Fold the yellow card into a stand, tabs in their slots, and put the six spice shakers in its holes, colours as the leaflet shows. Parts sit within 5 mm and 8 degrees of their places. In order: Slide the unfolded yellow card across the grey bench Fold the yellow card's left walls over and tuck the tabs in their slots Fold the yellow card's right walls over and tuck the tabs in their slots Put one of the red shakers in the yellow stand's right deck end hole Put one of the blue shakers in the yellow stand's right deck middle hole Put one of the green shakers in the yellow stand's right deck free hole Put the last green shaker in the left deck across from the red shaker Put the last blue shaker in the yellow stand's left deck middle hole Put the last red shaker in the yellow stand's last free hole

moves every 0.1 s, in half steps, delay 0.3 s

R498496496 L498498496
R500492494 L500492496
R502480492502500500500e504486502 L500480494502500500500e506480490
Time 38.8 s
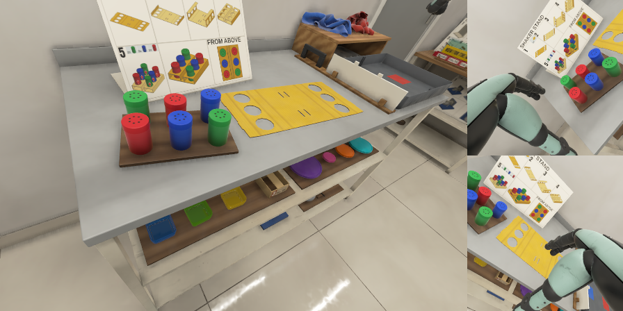C545 R567504315500600500463500593081t513490603i518589604m503589605e612495239 L476504289500600500536500407081t513510603i518411604m503410605e424480228 E477525

R502466492e510468502 L500466490e508460480
R502454490e510452500 L502454488e508448480
R500448490e506446502 L502448490e510448484
R498442496502500500500e502444504 L500442496e514448484
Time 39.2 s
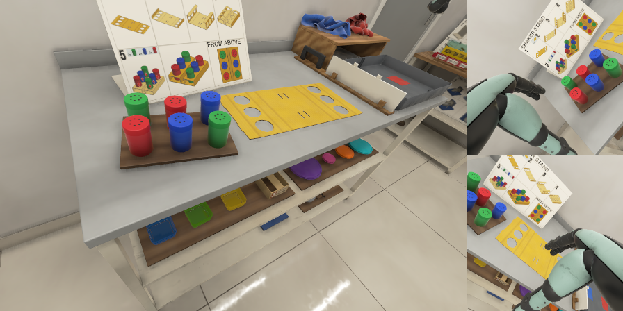C544 R566504316500600500463500593081t513490603i518589604m503589605e612496241 L476504290500600500537500407081t513510603i518411604m503410605e424479226 E477525

R498450500e504448502 L496450500502500500500e510452488
R498458500e506450500 L498458500e506456490
R498458498e504450500 L498458498e508456492
R500458496e504452500 L498458498500500500500e508456492
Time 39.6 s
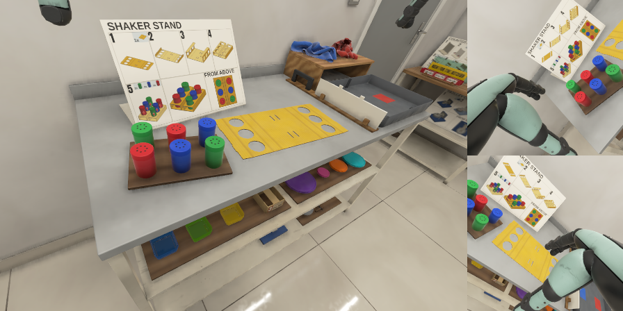C540 R563507324500600501462499593081t513490603i518589604m503589605e610498249 L473506297500600501537501407081t513510603i518411604m503410605e424481230 E477525

R498460496e504452500 L498462496e506458494
R498460498e502452500 L498462496e506458494
R498460498e502452500 L498460498e506460494
R498460498e500452500 L498460500e506460496
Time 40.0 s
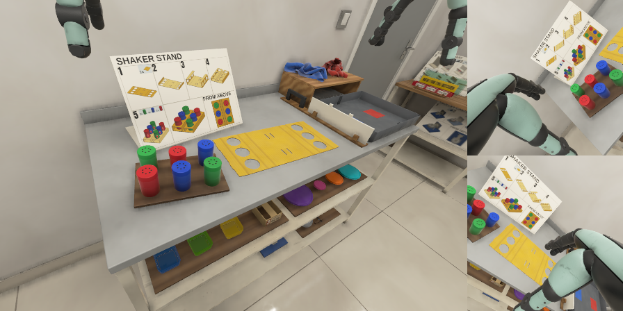C537 R559511331500600501462499593081t513490603i518589604m503589605e608499256 L470510303500600501538501407081t513510603i518411604m503410605e423484233 E477525

R498458500e500452500 L498460500e508460496
R498458500500500500500e498452500 L498460500e506460496
R498460498e498452500 L496460498500500500500e506462496
R498460500e498454500 L496460500e506464498
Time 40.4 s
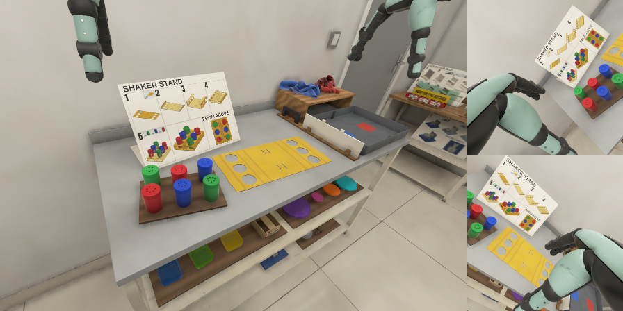C535 R556514338500600501462499592081t513490603i518589604m503589605e606500261 L467514310500600501538501408081t513510603i518411604m503410605e422486238 E477525

R498464500500500500500e500456502 L496466500e504466500
R496476500e504460502 L498476500500500498500e502468500
R496488500e502478504 L498488500e500482502
R498496500500500500500 L498498500
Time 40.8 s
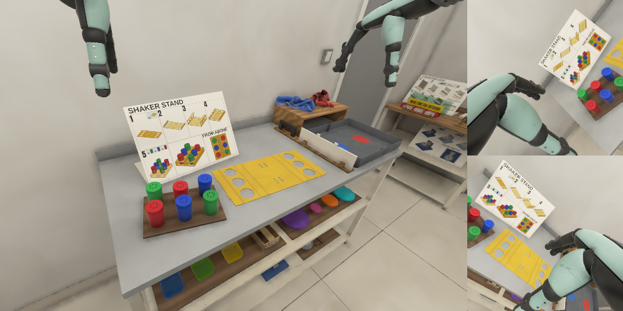C532 R554517344500600500462500592081t513490603i518589604m503589605e603501267 L464517316500600500538500408081t513510603i518411604m503410605e421489242 E477525

L496500500500500500500
L498494498
hold
hold
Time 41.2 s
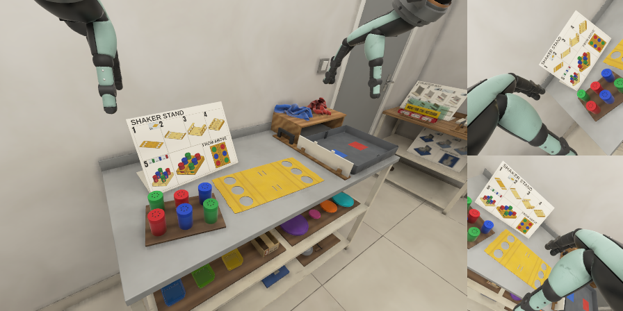C532 R553520346500600500462500592081t513490603i518589604m503589605e602501269 L463520318501600500538500408081t513510603i518411604m503410605e420490244 E477525

B500498500
B500493501
B499486503
B499478504
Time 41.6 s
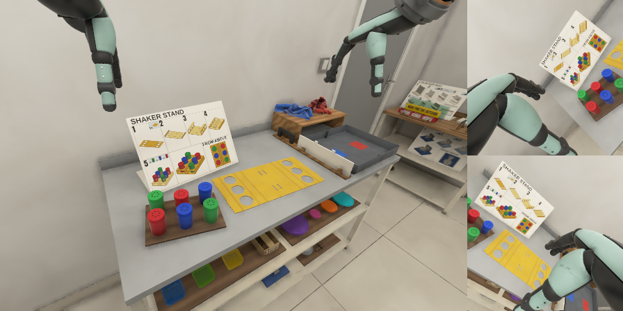C532 R553519346500600500462500592081t513490603i518589604m503589605e603502269 L463519318501600500538500408081t513510603i518411604m503410605e420490244 E477525

B499471504
B499465505
B498459507
B498453508
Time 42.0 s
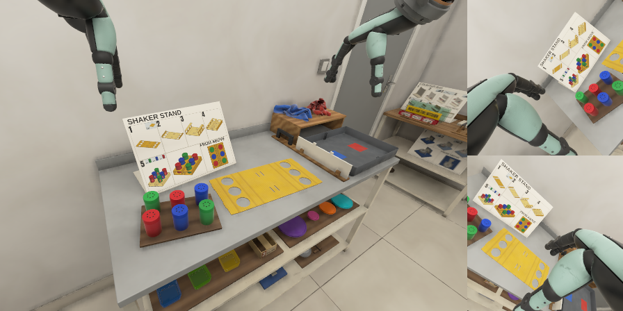C532 R553519346501600500462500592081t513490603i518589604m503589605e604501269 L463519318501600500538500408081t513510603i518411604m503410605e421490244 E477525

B498448508
B498443509
B498439510
B498436511
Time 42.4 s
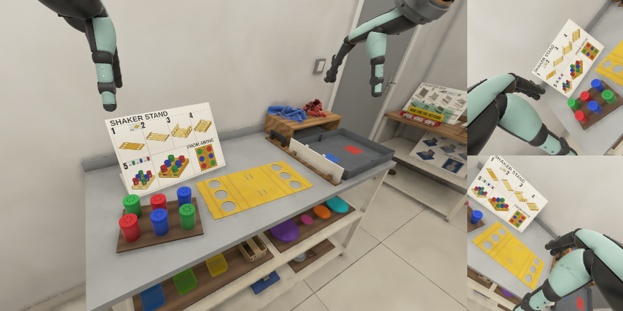C532 R553519346500600500462500592081t513490603i518589604m503589605e603502269 L463519318501600500538500408081t513510603i518411604m503410605e421490244 E477525

B497433511
B497430511
B498430511
B498429511
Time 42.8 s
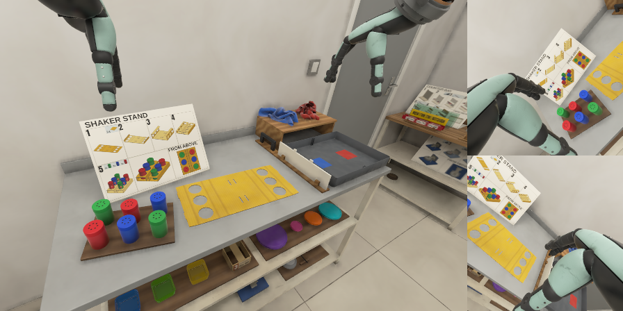C532 R553519346500600500462500592081t513490603i518589604m503589605e603501269 L463519318501600500538500408081t513510603i518411604m503410605e420490244 E477525

B497429512
B497430512
B498432511
L496496496500500500500 B498434510
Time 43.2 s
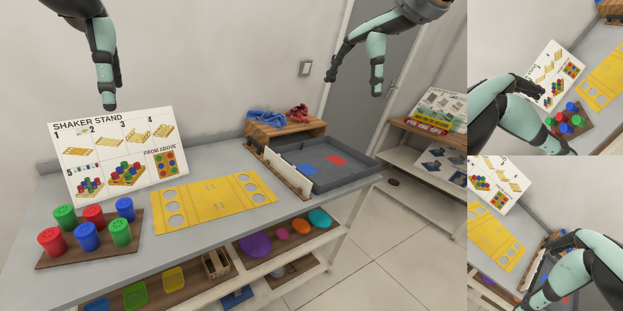C532 R553520346500600500462500592081t513490603i518589604m503589605e602501269 L463519318501600500538500408081t513510603i518411604m503410605e420490243 E477525

B498437510
L496498496 B498441510
B498445509
R496496494500500500500 B498451508
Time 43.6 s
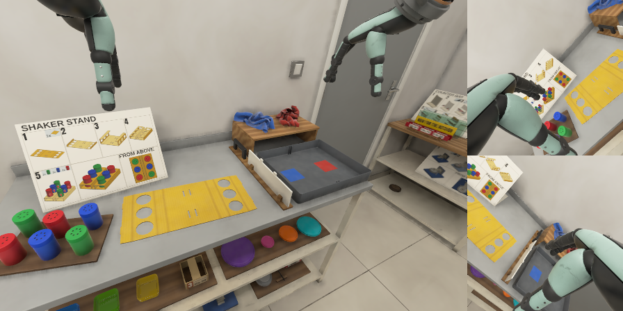C532 R552520346500600500462500592081t513490603i518589604m503589605e602501269 L463519318500600500538500408081t513510603i518411604m503410605e419490243 E477525

L496496494 B498456507
R494494494 B498462506
B499468505
B499475504
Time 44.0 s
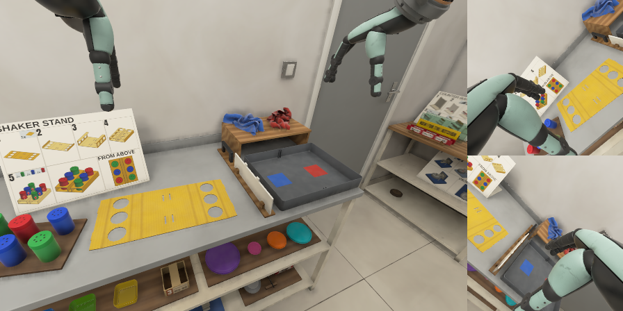C532 R552520346500600500462500592081t513490603i518589604m503589605e601501268 L463519318500600500538500408081t513510603i518411604m503410605e419490243 E477525

B499482503
B500489502
hold
hold
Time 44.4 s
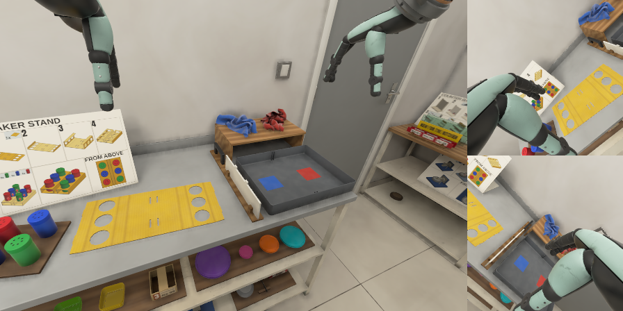C532 R552520346500600500462500592081t513490603i518589604m503589605e601501268 L462519318500600500538500408081t513510603i518411604m503410605e418490243 E477525

hold
hold
hold
hold
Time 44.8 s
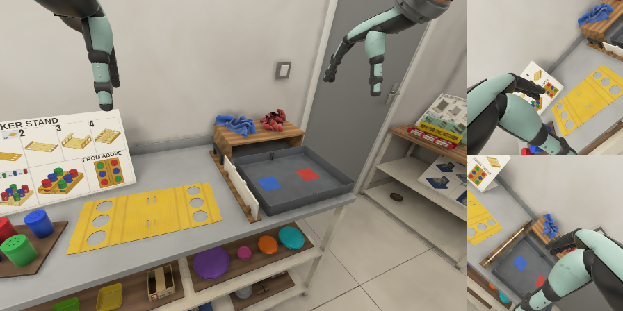C532 R552519346500600500462500592081t513490603i518589604m503589605e603501269 L463519318501600500538500408081t513510603i518411604m503410605e420490243 E477525

hold
hold
hold
hold
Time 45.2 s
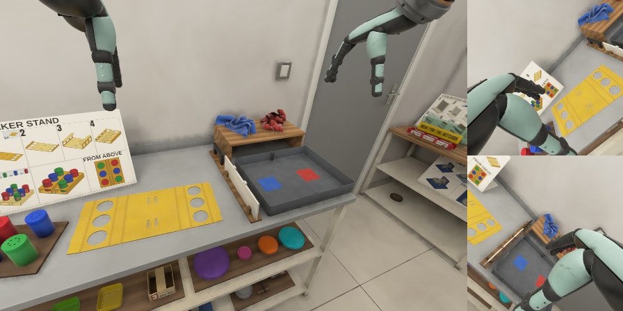C532 R553519346500600500462500592081t513490603i518589604m503589605e602501269 L463519318500600500538500408081t513510603i518411604m503410605e420490243 E477525

E503502
E521515
E549536
E574554
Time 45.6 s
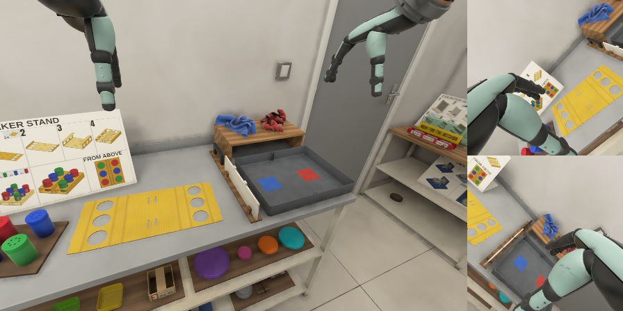C532 R553519346500600500462500592081t513490603i518589604m503589605e603501269 L463519318501600500538500408081t513510603i518411604m503410605e420490244 E477525

E582560
E567549
hold
hold
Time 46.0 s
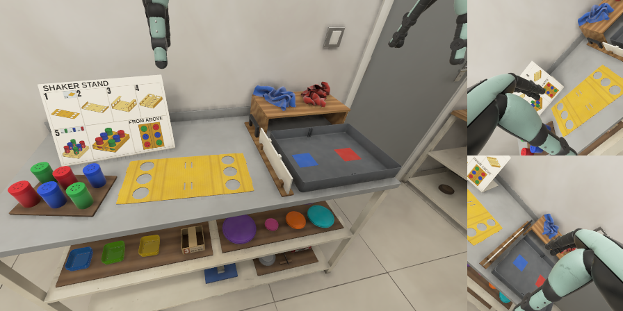C543 R581515331500600500486500599081t513490603i518589604m503589605e610497243 L487515326500600500514500401081t513510603i518411604m503410605e427486265 E492536

hold
hold
hold
hold
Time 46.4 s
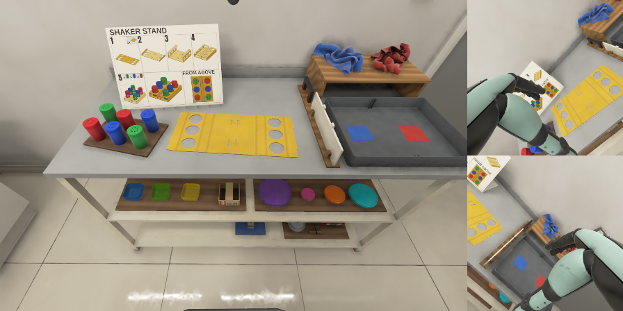C549 R594513320500600500500500600081t513490603i518589604m503589605e611495230 L501513328500600500500500400081t513510603i518411604m503410605e433484276 E500542

hold
R500498498
R508500498500502502500
R524508501502506504500
R546520506502510506500e532530508
R563534513502514508500e543546514
R575550520500516510500e549560518
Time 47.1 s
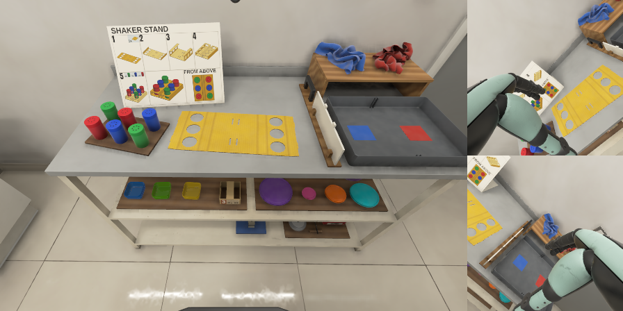C549 R596514320499600500501500600081t513490603i518589604m503589605e613497229 L501513328500600500500500400081t513510603i518411604m503410605e433484276 E500542

R581570526497518512500e553574526
R579590532497520512500e553590532
R568614541493520512500e548604542
R548636550491518512500e540616556
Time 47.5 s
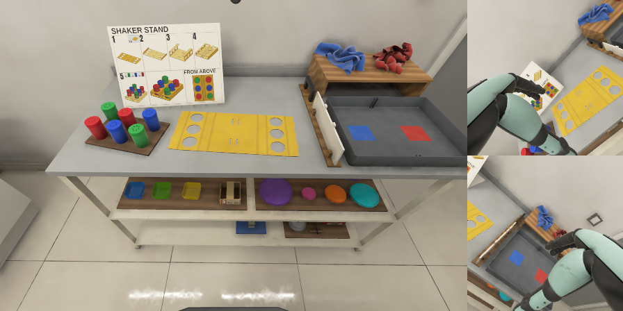C549 R611524324491600501512500599081t513490603i518589604m503589605e624510233 L501513329500600500500500400081t513510603i518411604m503410605e433484276 E500542

R521652559489516512500e527626567
R489662568488512509500e508630582
R452666576486508505500e486634591
R416666578488502497500e464632598
